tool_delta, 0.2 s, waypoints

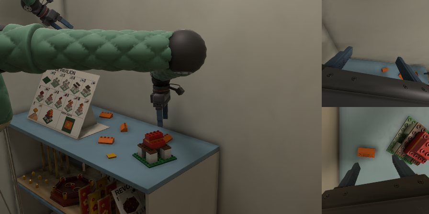R 3 532 1392, 3 100 -1, -24 -1 -97, 82. L -498 204 1883, 65 64 42, 65 -18 -74, 110. Base. Camera 643, 0 32 95, 100 1 0

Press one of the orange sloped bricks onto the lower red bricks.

R500479522500498519500 L501500499 B500500500
